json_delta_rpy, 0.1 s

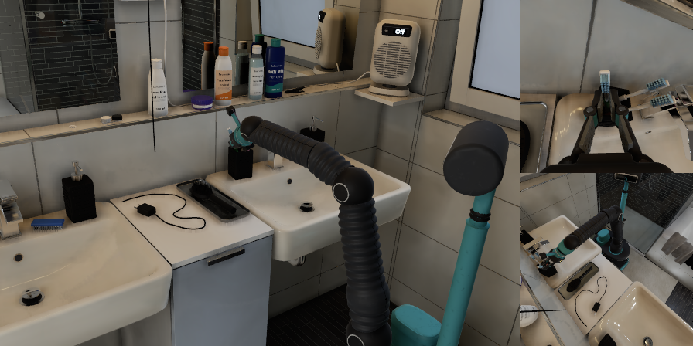R 50 -684 140, -28 -82 -50, -93 10 34, 10. Camera 962 659 749, -56 -73 -41, -81 59 4

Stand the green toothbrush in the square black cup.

{"arm": {"grip": 0.35}}
